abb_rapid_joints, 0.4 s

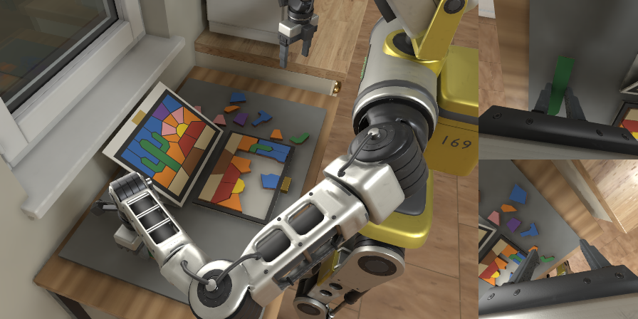R joints 63 87 -67 132 -93 88 -105, 300 -329 201, 0 0 -100, -50 -87 0, 81. L joints 56 53 -70 88 -110 81 29, 463 307 63, 1 0 -100, -9 -100 0, 26. Torso joints 474. Base. Camera 132 637 839, 22 -63 -75, -94 -33 0
T_ROB_R: MoveAbsJ [62.9,87.3,-66.6,132.3,-93.1,88.1,-105.1], vmax, fine, tool0;
T_ROB_R: g_MoveTo 81.0;
T_ROB_L: MoveAbsJ [55.8,52.7,-70.5,88.5,-110.4,80.9,28.9], vmax, fine, tool0;
T_ROB_L: g_MoveTo 26.2;
Set_torso [474.1];
Set_base [0.0,0.0,0.0];

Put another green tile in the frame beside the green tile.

T_ROB_L: MoveAbsJ [53.7,50.8,-71.9,103.9,-114.5,84.9,46.6], vmax, fine, tool0;
T_ROB_L: g_MoveTo 22.4;
Set_base [-0.2,0.0,0.0];
